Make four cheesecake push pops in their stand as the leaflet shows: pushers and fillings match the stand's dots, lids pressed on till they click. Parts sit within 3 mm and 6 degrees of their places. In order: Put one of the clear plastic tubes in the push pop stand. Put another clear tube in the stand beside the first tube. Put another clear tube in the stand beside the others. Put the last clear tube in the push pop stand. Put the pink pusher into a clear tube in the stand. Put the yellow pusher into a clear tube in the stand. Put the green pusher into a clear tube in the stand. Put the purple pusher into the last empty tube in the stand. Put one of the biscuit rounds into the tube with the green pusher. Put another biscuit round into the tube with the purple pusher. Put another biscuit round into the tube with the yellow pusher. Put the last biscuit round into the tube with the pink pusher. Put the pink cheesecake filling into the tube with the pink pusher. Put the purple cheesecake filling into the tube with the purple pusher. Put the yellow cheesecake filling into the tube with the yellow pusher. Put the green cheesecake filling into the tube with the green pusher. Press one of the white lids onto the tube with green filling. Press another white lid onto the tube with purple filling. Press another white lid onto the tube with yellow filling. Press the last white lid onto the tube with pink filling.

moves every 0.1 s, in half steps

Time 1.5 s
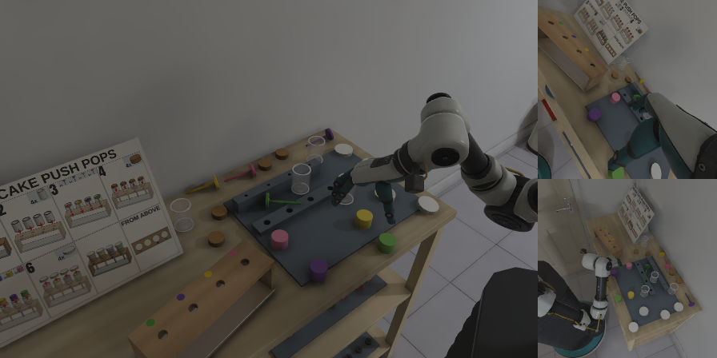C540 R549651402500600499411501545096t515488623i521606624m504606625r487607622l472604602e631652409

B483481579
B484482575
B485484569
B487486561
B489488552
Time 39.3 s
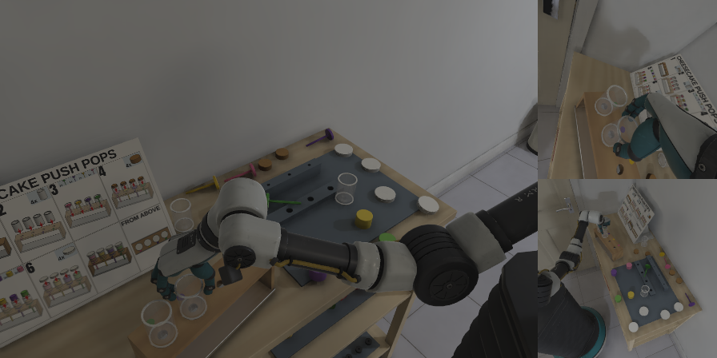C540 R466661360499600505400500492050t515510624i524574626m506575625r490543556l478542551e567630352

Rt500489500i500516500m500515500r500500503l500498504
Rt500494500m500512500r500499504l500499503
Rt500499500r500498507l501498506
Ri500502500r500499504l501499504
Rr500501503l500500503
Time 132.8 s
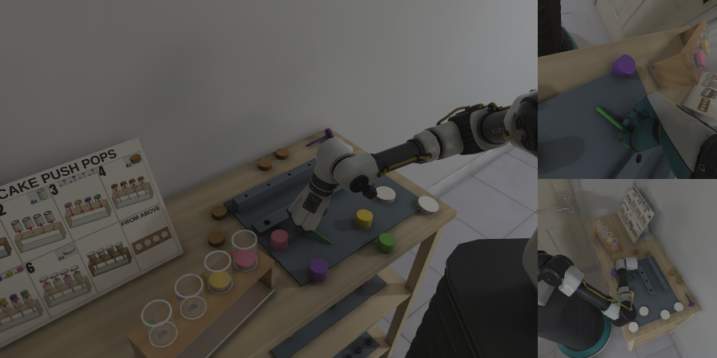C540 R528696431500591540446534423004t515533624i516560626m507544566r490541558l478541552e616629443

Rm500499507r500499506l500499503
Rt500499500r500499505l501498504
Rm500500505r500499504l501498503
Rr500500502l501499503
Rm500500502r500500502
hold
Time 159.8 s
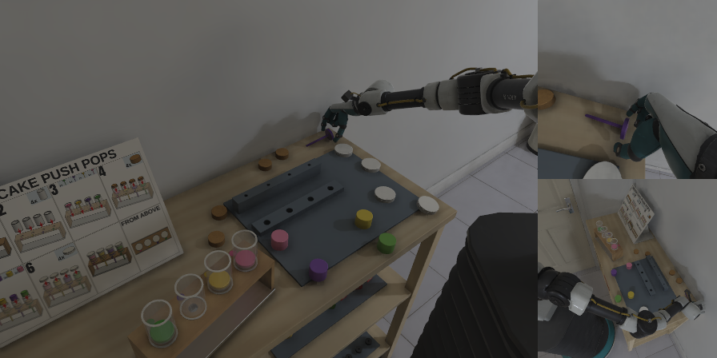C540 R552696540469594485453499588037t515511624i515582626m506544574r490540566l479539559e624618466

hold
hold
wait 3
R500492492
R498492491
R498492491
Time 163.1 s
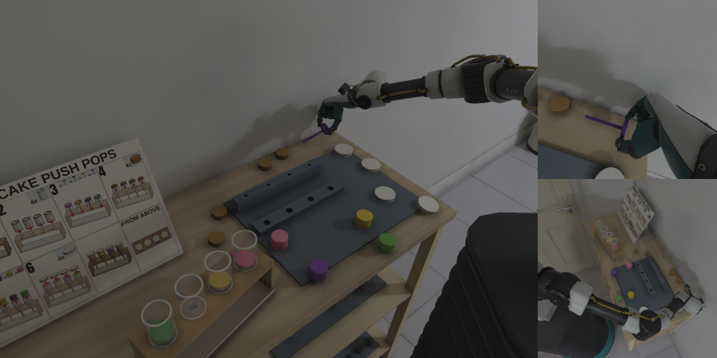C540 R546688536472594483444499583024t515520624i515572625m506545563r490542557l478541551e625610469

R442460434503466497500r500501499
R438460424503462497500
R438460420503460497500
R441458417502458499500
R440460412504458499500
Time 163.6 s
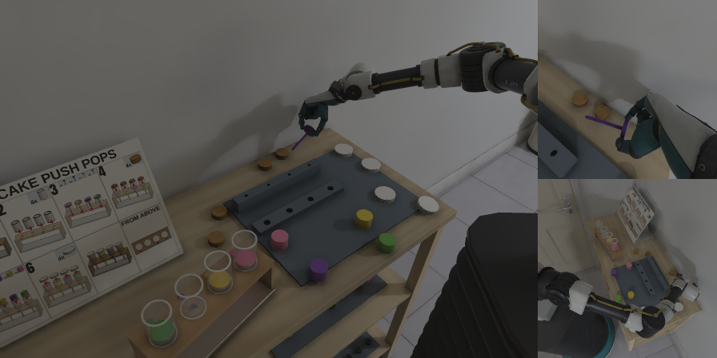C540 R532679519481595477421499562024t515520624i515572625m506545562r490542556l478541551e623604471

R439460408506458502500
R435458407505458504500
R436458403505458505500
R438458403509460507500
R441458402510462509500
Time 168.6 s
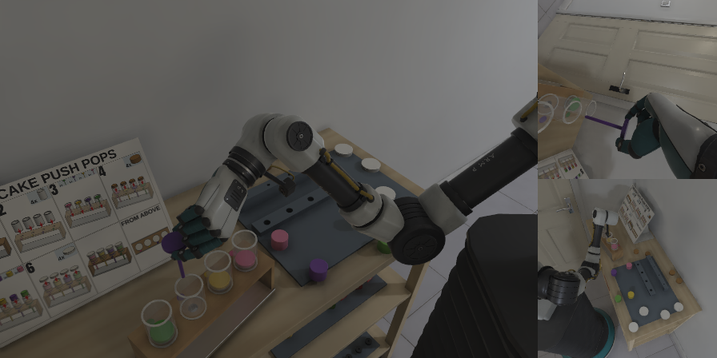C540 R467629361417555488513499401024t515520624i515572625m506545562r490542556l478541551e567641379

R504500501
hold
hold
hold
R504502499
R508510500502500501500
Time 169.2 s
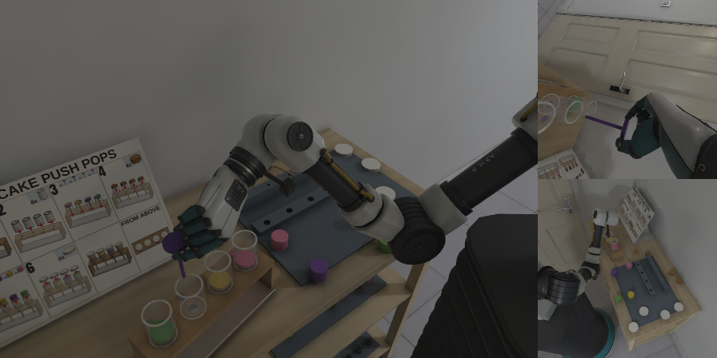C540 R467629361417555488513499401024t515520624i515572625m506545562r490542556l478541551e567641380

R508520500
R509528498502500499500
R509538498
R509544498
R505546497
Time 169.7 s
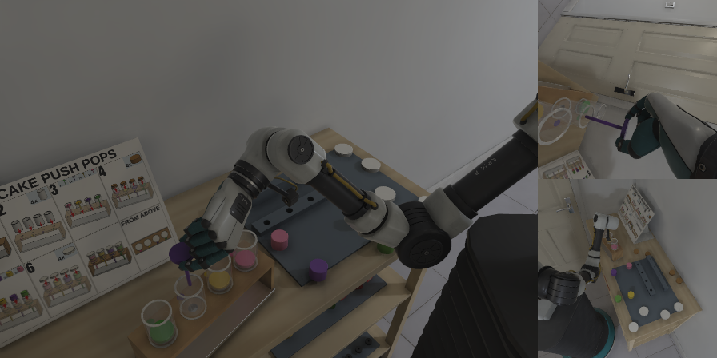C540 R469638362418556489513500401024t515520624i515572625m506545562r490542556l478541551e571645380

R502542499
R501538498502500501500
R502532499
R501522496
R503514497
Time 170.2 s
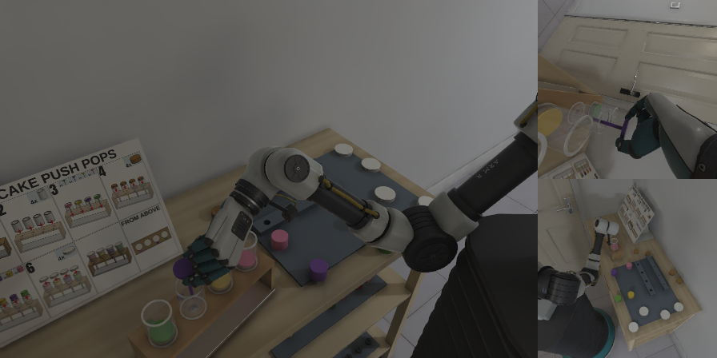C540 R469647362418556489513500401024t515520624i515572625m506545562r490542556l478541551e574647380

R503508497
hold
R503500497
hold
R502498499
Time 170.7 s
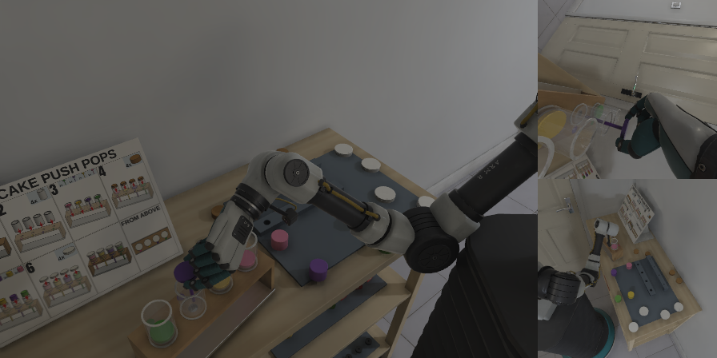C540 R469649361418556489513501401024t515520624i515572625m506545562r490542556l478541551e575648380

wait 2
R501500498
R501504496498500501500
R503510497
R505512497
R502512499
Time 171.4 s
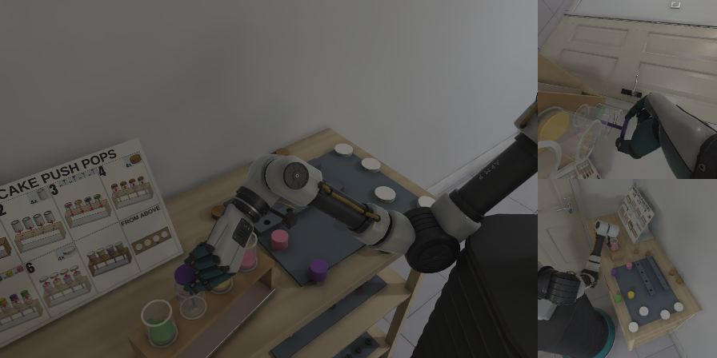C540 R469651361417555489513499401024t515520624i515572625m506545562r490542556l478541551e576649381

R501510498
R501510498
R503510497
R503510497
R503508497t502511498r500501500
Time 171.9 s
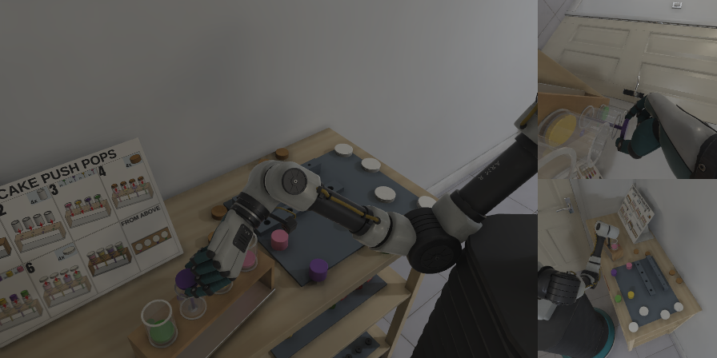C540 R469654361417555489513499401024t515520624i515572625m506545562r490542556l478541551e577649381

hold
R502502499
hold
hold
R501498496
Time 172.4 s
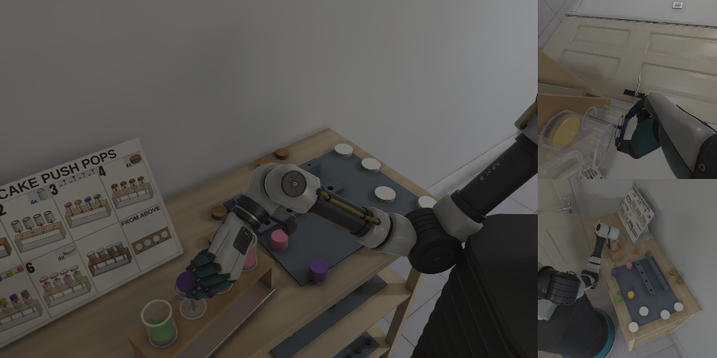C540 R469656361417555489513499401024t516520624i515572625m506545562r490543556l478541551e577650381

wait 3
Rt500508499i501492499
Rt500503500i500497500
Rt500499500i500501500
Rt500497500i500503500
Rt500495500i500505500
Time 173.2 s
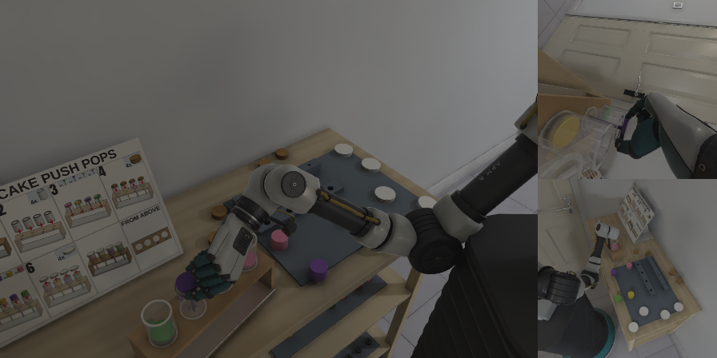C540 R469656361417555489513499401027t516518625i515574626m506545562r490543556l478541551e577650381

Rt500492500i500509500m500499505r500498503l500500503
Rt499495500i500506500m500498507r500499503l500499503
Rm500499508r500498506l501498506
Rm500500506r500500504
Rt500501500m500500504r500500504l500500503
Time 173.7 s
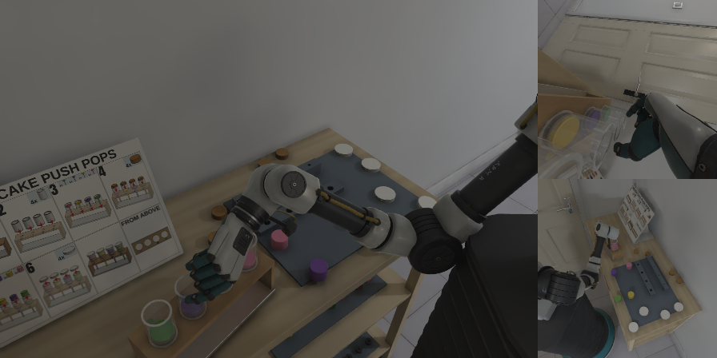C540 R469656361417555489513499401036t515512625i515581626m507543571r490541562l479539557e577650381

Rm500500503r500500502l500500502
Rr500500502
hold
Rr500499501l500500501
R502492499t500498500i500502500r500499501
R502484501r500499501
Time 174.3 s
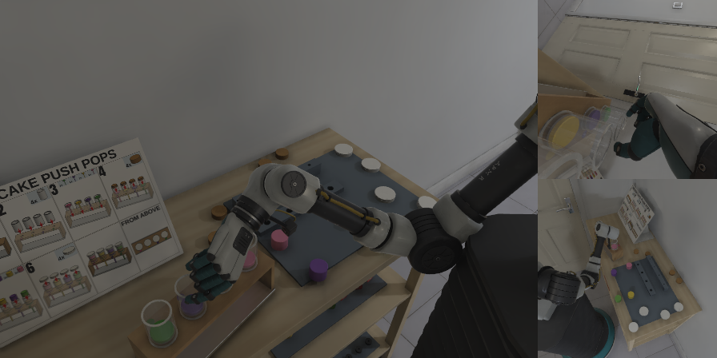C540 R469655361417555489513499401036t515512625i515582626m506543574r490540565l479539559e577650381

R499476504501504498500
R497472512499506496500
R495472519496510493500
R493480531494514490500
R491488539495520488500
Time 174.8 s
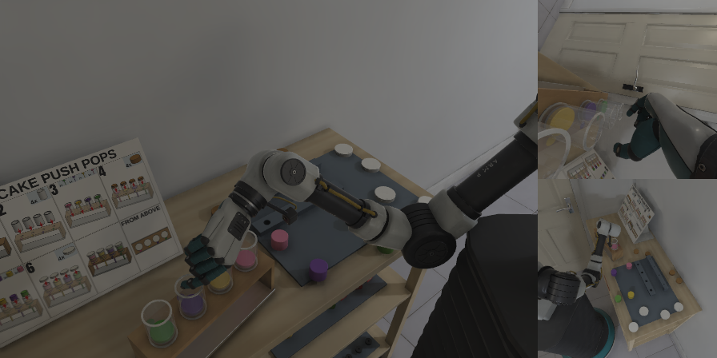C540 R467650367420559494505496400038t515511625i515583626m506543574r490540566l479539560e575648383

R491494547494522486500
R492500552492524483500
R492508558491526481500
R493514560490528478500
R496518559488528478500
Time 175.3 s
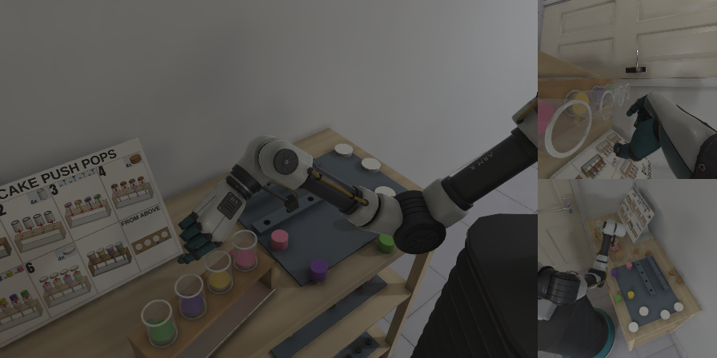C540 R465653381430571505483489402038t515511625i515583626m506543574r490540566l479539560e573647391

R499520554488528476500
R502526551487528473500
R503532549487528473500
R503538547489528474500
R503538547490528476500
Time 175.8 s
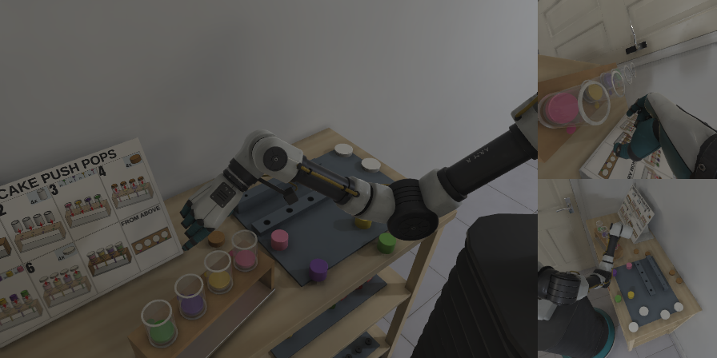C540 R466662394450586510457486411038t515511625i515583626m506543574r490540566l479539560e572646398

R501538548490530476500
R498540549490532476500
R499540548490532476500
R499540548490532478500
R499538546490532478500
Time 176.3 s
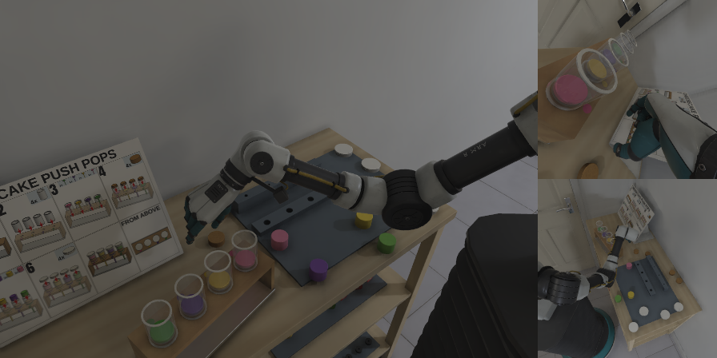C540 R466673406471595512433488427038t515511625i515583626m506543574r490540566l479539560e571644403

R500538544488532478500
R501538546488532478500
R501536546487530480500
R503532547488530482500
R508532544488528484500
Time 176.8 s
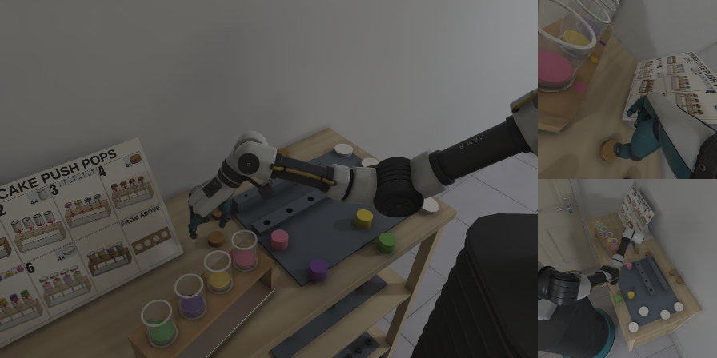C540 R467683418491599506415495448038t515511625i515583626m506543574r490540566l479539560e567641408

R509532540490526485500
R509536534491522487500
R507540525494518490500
R507542519496514493500
R507538510
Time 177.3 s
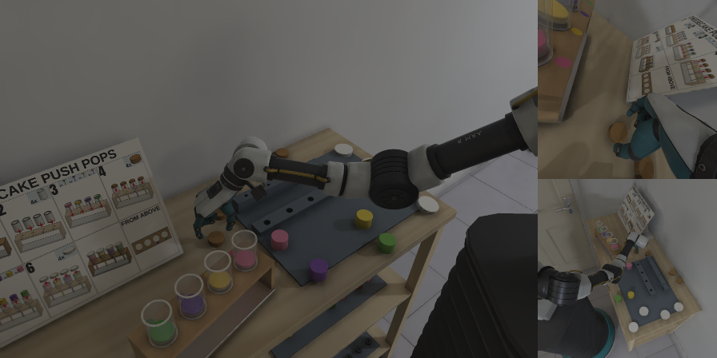C540 R469693425501600500407501462038t515511625i515583626m506543574r490540566l479539560e566638411

R507532504
R504524499
R502514499500500500500
R501504496
R503500497
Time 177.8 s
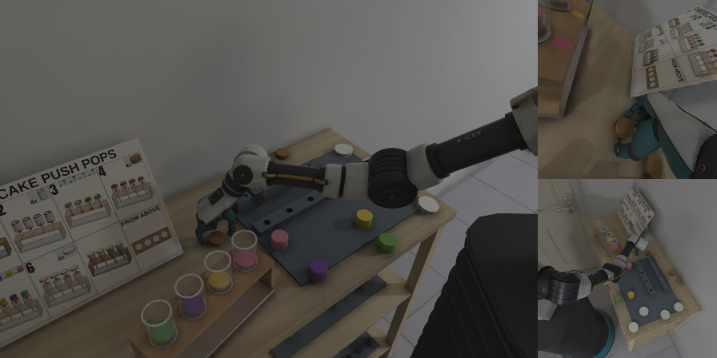C540 R469698426501600500407501463038t515511625i515583626m506543574r490540566l479539560e565637411

hold
hold
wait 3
R501496498t500505500i500497500
R498496499
Rt500505500i500496500
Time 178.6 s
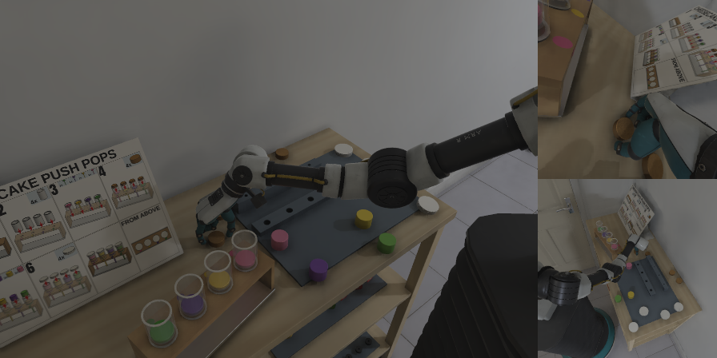C540 R469699426501600500407501463033t515514625i515581626m506543574r490540566l479539560e564637411

Rt500504500i500495500
R502496499t500504500i500494500
Ri500494500
Rt500504500i500493500
Rt500504500i500493500
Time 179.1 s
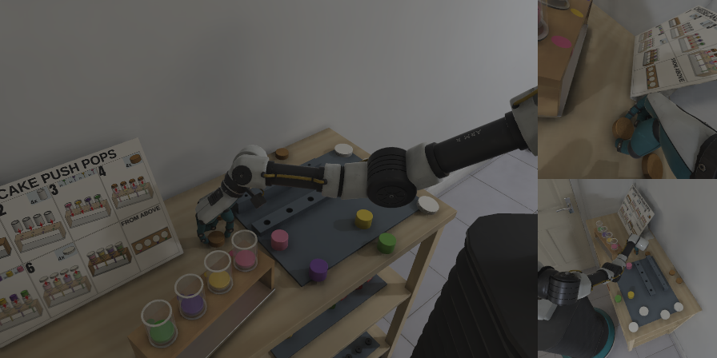C540 R469699426501600500407501463025t515519625i515573626m507543574r490540566l479539560e564636411

Rt500502499i500496499
Rt500507499i501492498m500500498r500500498l500500498
Rm500500497r500500497l501500497
Rt501509499i501492499m500500497r500500497
Rm500500497r500500497l501501498
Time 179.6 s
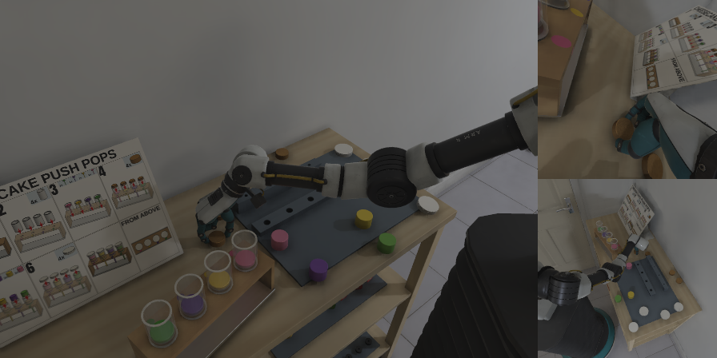C540 R469699426501600500407501463024t515519625i515572626m507543571r490540563l479539557e564636411

Rm500500497r500500497l500500498
Rm500500497r500500497l500500498
hold
Rm500500497r500501498l500501498
R502492499
R502484499
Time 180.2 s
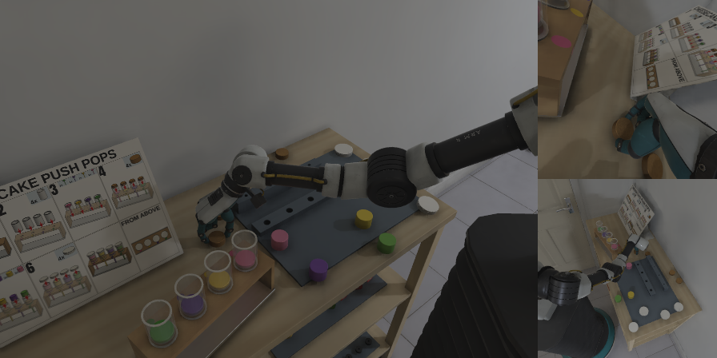C540 R469699426501600500407501463024t515519625i515572626m507544566r490541559l479541553e564636411

R501474496m500501498r500501499l500501499
R500464494
R496454484500498500500
R492450471498496499500
R487446457498494499500
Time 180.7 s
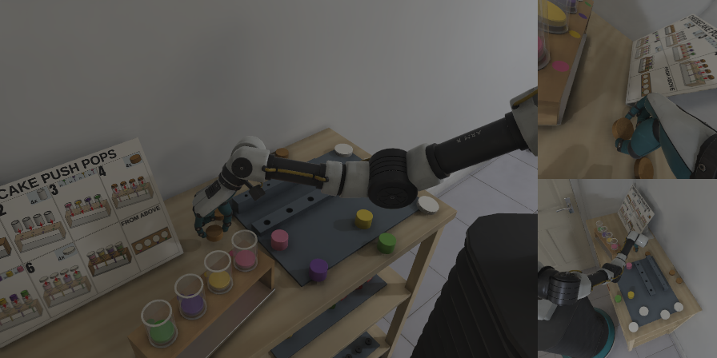C540 R468691423501600499408501462024t515519625i515572626m507545564r490542558l478542552e564637410

R484446446496492499500
R482442432497490497500
R481438422497490497500
R477432412497490497500
R476432410497488497500
